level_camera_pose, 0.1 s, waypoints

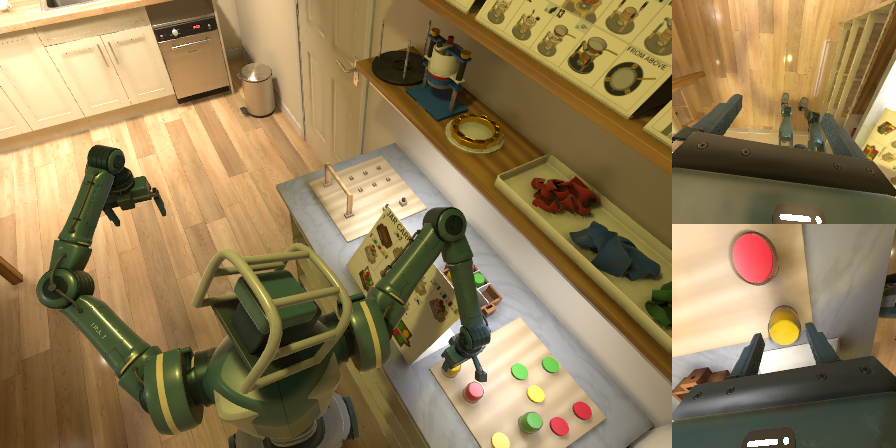R 371 1192 410, 0 100 0, -89 0 -46, 58. L -525 857 692, 0 100 0, 95 0 31, 110. Base. Camera 1274, 1 79 62, 100 -1 0
R593798353500600500411500454058 L369714423500600500595500531110 B500500500

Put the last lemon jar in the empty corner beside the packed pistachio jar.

R592799352500600500411500454058 B499500500
